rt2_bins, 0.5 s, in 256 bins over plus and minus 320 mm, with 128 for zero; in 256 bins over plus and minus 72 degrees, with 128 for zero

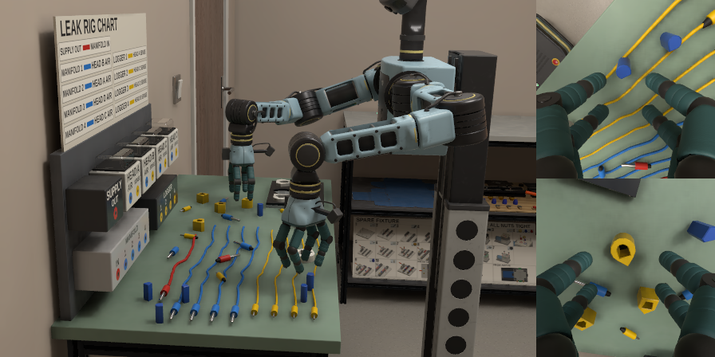R 495 53 47, 0 0 -100, -28 96 0, 62, tips 19 -39 131, 19 39 131, -19 39 131, -19 -39 131. L 316 565 57, 0 -1 -100, 69 73 -1, 36, tips 19 26 131, 19 -26 131, -19 -26 131, -19 26 131. Base. Camera 307 1785 542, 6 -97 -25, -100 -7 2

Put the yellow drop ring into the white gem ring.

0 128 128 128 128 128 128 113 128 128 128 128 128 128 128 128 128 128 128 128 128 127 128 128 128 128 174 128 128 128 128 128 128 128 128 128 128 128 128 128 128 128
